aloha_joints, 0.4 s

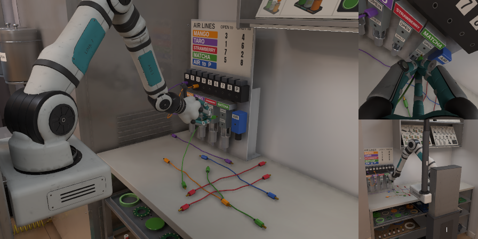R joints -26 37 113 35 -38 90, 720 220 195, 90 4 -43, -10 -95 -28, 4, tips 0 -11 148, 11 -3 148, 3 5 145, -7 11 148, -10 -3 148. Torso joints 764. Base. Camera -85 -710 594, 55 77 -32, 81 -58 0
[-0.451, 0.653, 1.969, 0.619, -0.667, 1.568, 0.02, 0.000, -0.011, 0.148, 0.011, -0.003, 0.148, 0.003, 0.005, 0.145, -0.007, 0.011, 0.148, -0.010, -0.003, 0.148, 0.764, 0.000, 0.000, 0.000]

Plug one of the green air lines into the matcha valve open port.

[-0.442, 0.677, 1.936, 0.614, -0.672, 1.572, 0.00, 0.000, -0.008, 0.147, 0.004, -0.001, 0.144, 0.003, 0.003, 0.144, -0.003, 0.003, 0.145, -0.003, -0.001, 0.145, 0.764, 0.000, 0.000, 0.000]
